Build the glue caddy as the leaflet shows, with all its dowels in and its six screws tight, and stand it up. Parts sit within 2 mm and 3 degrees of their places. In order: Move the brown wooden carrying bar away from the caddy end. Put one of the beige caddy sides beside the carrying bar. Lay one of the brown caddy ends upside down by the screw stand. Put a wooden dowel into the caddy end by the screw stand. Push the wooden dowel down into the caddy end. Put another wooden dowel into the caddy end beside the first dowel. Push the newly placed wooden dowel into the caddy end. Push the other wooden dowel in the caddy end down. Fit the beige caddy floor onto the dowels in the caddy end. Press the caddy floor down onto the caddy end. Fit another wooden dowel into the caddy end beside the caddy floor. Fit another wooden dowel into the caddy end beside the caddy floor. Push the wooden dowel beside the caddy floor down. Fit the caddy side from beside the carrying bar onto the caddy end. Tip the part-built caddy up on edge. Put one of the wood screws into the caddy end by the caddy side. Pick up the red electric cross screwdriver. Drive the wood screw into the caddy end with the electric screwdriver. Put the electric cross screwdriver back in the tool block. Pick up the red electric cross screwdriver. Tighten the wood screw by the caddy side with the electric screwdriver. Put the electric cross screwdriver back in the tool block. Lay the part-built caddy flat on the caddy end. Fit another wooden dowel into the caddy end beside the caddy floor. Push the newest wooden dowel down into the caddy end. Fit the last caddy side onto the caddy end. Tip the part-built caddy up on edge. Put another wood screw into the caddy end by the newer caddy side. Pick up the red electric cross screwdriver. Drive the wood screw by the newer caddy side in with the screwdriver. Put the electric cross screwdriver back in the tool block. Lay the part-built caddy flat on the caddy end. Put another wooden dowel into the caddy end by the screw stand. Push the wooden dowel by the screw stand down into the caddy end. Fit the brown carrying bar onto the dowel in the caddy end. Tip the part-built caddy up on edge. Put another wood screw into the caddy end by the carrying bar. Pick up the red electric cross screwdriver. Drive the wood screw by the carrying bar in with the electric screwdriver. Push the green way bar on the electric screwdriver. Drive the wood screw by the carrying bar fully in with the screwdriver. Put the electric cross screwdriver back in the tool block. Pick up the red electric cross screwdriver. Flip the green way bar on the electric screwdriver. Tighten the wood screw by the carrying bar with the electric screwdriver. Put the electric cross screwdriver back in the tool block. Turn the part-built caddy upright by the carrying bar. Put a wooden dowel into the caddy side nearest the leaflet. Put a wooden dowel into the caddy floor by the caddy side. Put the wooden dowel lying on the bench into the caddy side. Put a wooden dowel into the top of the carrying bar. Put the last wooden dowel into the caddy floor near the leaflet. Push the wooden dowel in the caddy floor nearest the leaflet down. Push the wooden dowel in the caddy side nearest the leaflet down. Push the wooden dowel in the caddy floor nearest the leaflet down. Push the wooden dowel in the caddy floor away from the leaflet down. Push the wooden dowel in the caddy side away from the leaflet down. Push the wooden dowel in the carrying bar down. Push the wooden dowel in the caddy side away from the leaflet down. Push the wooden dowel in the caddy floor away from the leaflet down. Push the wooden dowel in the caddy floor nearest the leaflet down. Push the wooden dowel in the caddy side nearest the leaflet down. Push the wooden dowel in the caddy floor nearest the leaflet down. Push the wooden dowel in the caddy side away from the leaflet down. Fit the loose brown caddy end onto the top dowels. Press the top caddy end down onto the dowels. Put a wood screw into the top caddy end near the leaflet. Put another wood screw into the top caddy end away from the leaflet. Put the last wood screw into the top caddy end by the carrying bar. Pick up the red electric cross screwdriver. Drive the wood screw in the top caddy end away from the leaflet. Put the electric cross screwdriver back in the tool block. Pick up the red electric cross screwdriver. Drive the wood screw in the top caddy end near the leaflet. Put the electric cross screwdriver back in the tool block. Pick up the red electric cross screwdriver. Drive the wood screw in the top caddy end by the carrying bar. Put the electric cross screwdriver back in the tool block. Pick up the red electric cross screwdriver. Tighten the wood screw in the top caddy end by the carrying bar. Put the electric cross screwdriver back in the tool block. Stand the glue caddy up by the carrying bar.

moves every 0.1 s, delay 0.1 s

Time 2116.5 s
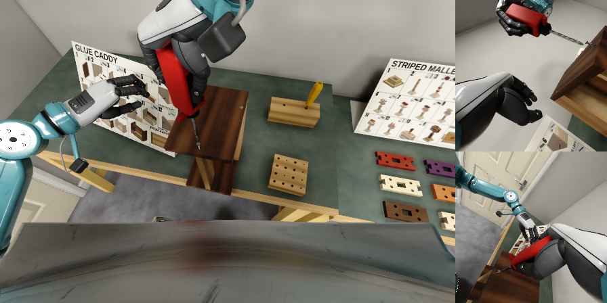C564 R486552305500600499411500545034t520522624i515572625m504571624e579517307 L451585331542565563438572468021t515471624i521436626m504435625e397592229 E500562

Rt501546478
hold
Rt500546478
hold
Rt499546478i505469488
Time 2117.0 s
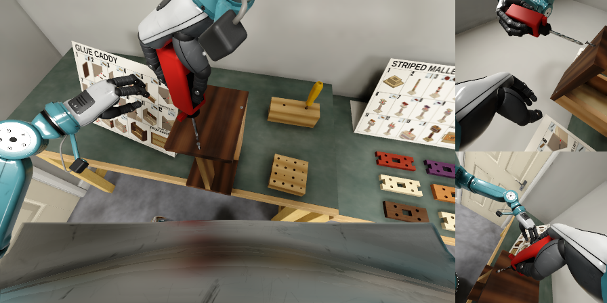C564 R486552305500600499411500545034t520522624i515572625m504571624e579517307 L451585331542565563438572468021t515471624i521436626m504435625e397592229 E500562

hold
R500499498
R501498496t500546478
R501498496
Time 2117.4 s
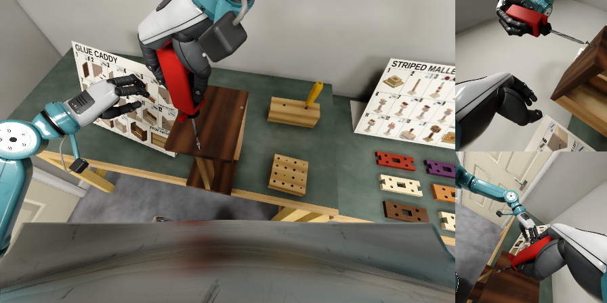C564 R486552304500600499410500545034t517522624i517572625m505572625e579517307 L451585331542565563438572468021t515471624i521436626m504435625e397592229 E500562

R501499497
hold
R500499499t502546479i503468488
hold
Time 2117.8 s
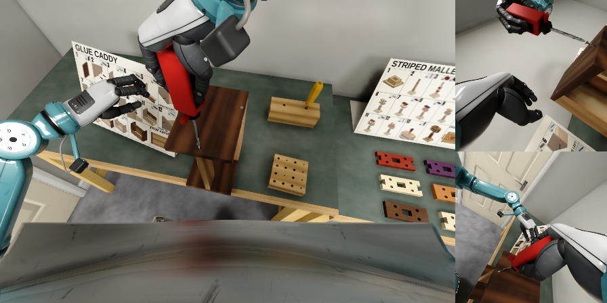C564 R487552304500600499411500545035t514522624i517572625m505573625e579517307 L451585331542565563438572468021t515471624i521436626m504435625e397592229 E500562

hold
R500499500
hold
hold
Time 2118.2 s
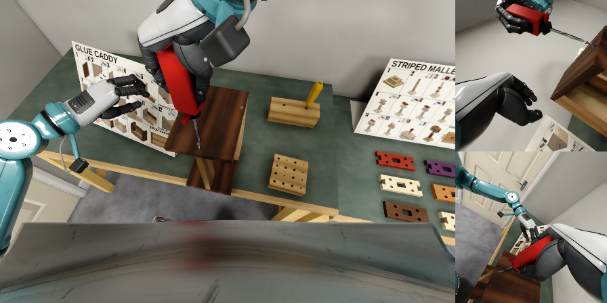C564 R487552303500600499411500545035t511522624i518572625m505573625e579517307 L451585331542565563438572468021t515471624i521436626m504435625e397592229 E500562

R499499500
Rt508546479
R498499499
hold
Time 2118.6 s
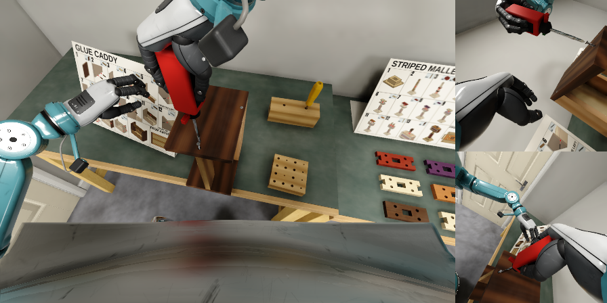C564 R486552303500600499411500545035t511522624i518572625m505573625e579517307 L451585331542565563438572468021t515471624i521436626m504435625e397592229 E500562

hold
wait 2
R500500500
R501501501
R501502501t509546479m500483494
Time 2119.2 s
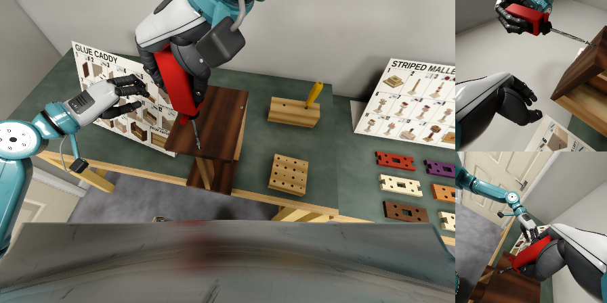C564 R486552303500600499411500545035t511522624i518572625m505573625e579517307 L451585331542565563438572468021t515471624i521436626m504435625e397592229 E500562

R500502500
R500503499
R499504499
hold
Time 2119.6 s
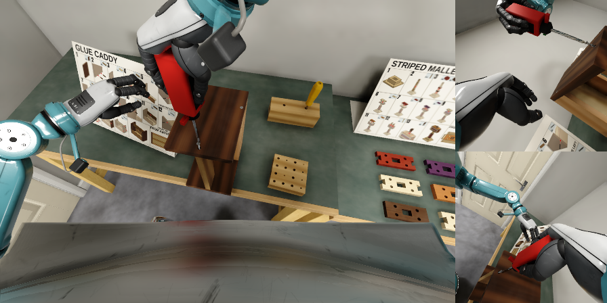C563 R486553303500600500410500545035t512522624i518572625m505573625e579517307 L451585330542565563438572468021t515471624i521436626m504435625e397592229 E500562

R500504500
hold
hold
hold
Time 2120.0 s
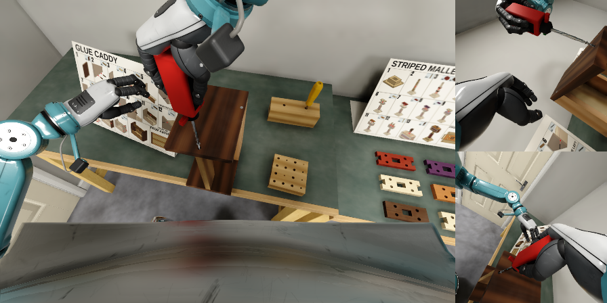C562 R481554302500600499411500545035t513522624i517572625m505573625e574518305 L446587329543565563438572468021t515471624i521436626m504435625e392593228 E500562

hold
hold
hold
hold
